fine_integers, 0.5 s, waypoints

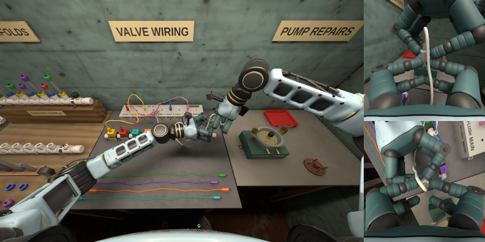R 439 -139 217, 5 22 -97, 94 -34 -3, 16, tips 18 -15 109, 19 17 109, -19 16 109, -19 -16 109. L 446 -138 203, 15 -99 4, -99 -15 6, 3, tips 19 10 108, 19 -9 109, -19 -5 107, -19 5 107. Base. Head 0 49. Camera 132 -1 590, 66 0 -75, 0 -100 0
43910,-13862,21663,-24359,-17080,-2547,1564,1846,-1532,10857,1857,1653,10862,-1857,1645,10900,-1857,-1596,10921,44564,-13782,20261,13178,-10590,12955,291,1857,1011,10845,1857,-899,10876,-1857,-463,10737,-1857,452,10723,0,0,0,-12,8496

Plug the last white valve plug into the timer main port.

43935,-13854,21597,-24368,-17082,-2547,1070,1846,-1345,10886,1857,1572,10889,-1857,749,10897,-1857,-700,10919,44494,-13820,20300,13160,-10558,12954,0,1857,-591,9344,1857,1405,8272,-1857,1544,8326,-1857,-1555,8321,47,-64,6,-139,8520
